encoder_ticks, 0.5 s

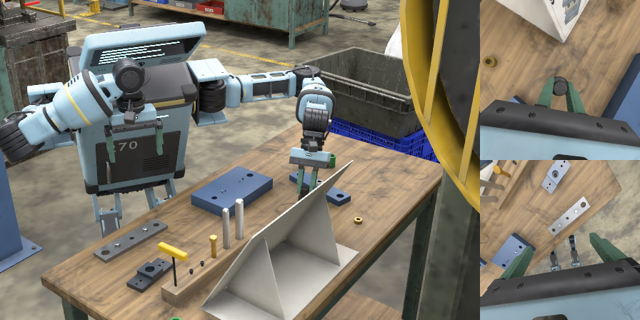R joints 131 19 -65 99 -73 115 -93, 427 -62 270, 0 0 -100, 0 -100 0, 110. L joints 111 93 -83 119 96 -64 -15, 439 419 65, 33 -27 -91, -64 -77 0, 24. Torso joints 377. Base. Camera 1777 -277 940, -83 31 -46, 35 94 -1
3540,2262,1304,3176,1221,3361,989,110,3308,3104,1107,3406,3139,1315,1881,24,377,0,0,2048

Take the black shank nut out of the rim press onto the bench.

3540,2262,1304,3177,1221,3361,989,110,3285,3106,1092,3411,3123,1348,1880,0,377,0,0,2048
